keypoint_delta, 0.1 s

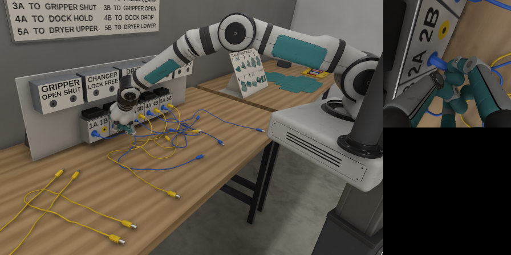R -258 527 1004, -28 85 44, 27 51 -82, 28, tips 0 29 98, 9 1 145, 16 22 108, -2 9 144, 14 5 119. Base. Camera 593, 4 45 89, 100 -9 0

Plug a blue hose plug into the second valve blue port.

R504502498496497505498502498t500499502i480501487m500500500r506481487l501501498 B500500500
